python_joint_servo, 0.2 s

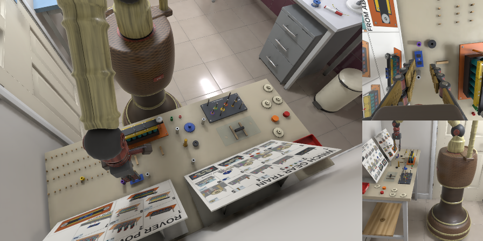R joints 31 30 30 75 -1 45 75, 587 -340 104, -1 0 -100, -96 27 1, 32. Torso joints 250. Base. Camera 812 -298 774, -38 29 -88, 57 82 2
arm.servo_j([0.547, 0.532, 0.518, 1.308, -0.010, 0.790, 1.308])
arm.gripper.move(0.032)
torso.move(0.250)
base.move(0.000, 0.000, 0.000)

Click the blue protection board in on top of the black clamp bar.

arm.servo_j([0.542, 0.570, 0.519, 1.280, -0.009, 0.768, 1.252])
